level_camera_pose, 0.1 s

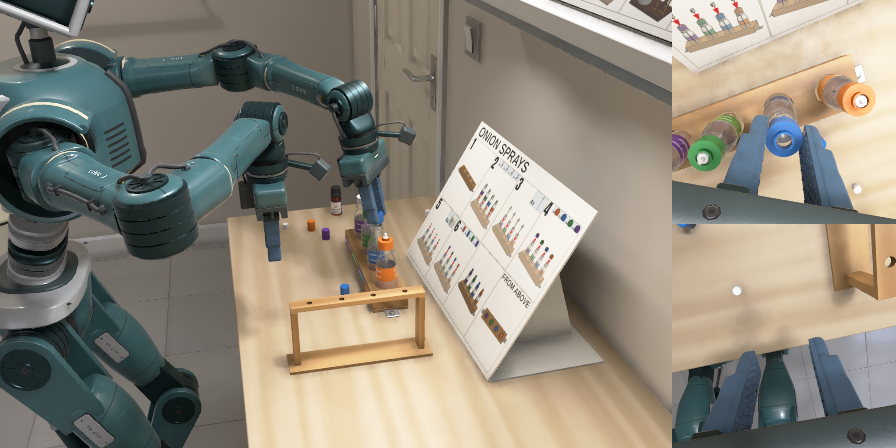R -124 561 1079, 0 100 0, 17 0 -99, 39. L 48 580 1234, 19 98 -8, -39 0 -92, 25. Base. Camera 1575, -2 44 90, 100 4 0
R469640520500600500517500401039 L512645558519598492461500408025 B500500500

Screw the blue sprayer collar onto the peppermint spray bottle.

L512647559519598492461500408000
